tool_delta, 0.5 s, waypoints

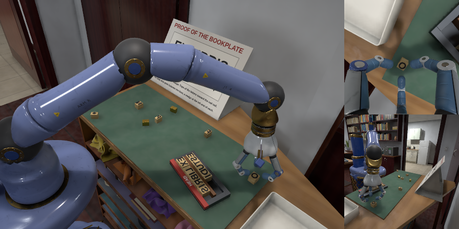R 266 587 476, 9 99 -12, -66 15 74, 40, tips 0 -28 133, 24 14 133, -24 14 132. Base. Camera 642, 2 62 78, 100 -4 0

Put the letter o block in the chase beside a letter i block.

R491493507502498498499t500500500i501501500m500500500 B500500500
